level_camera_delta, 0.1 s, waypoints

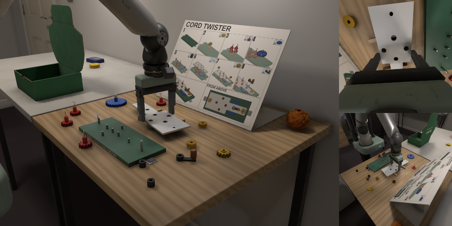R -42 349 848, 0 100 0, -86 0 -51, 87. Camera 383, -1 38 93, 100 2 0

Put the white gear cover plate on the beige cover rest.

R501502500500501500519
